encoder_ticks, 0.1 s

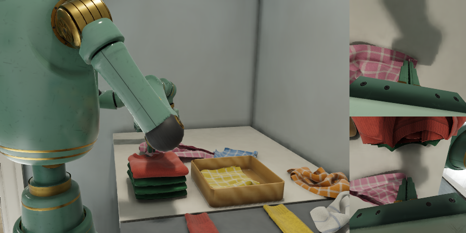R joints 28 31 -57 123 83 -126 37, 310 -108 861, 3 10 -99, -96 27 0, 2. L joints 34 -6 -33 74 50 -123 0, 477 35 824, 7 1 -100, 97 24 7, 2. Torso joints 380. Base. Camera -233 -977 1222, 58 78 -24, 81 -59 1
2368,2400,1403,3453,2989,618,2468,2,2431,1974,1673,2894,2617,653,2049,2,380,0,0,2048

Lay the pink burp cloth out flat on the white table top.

2368,2400,1403,3453,2989,618,2467,0,2438,1990,1658,2940,2604,652,2029,0,380,0,0,2048
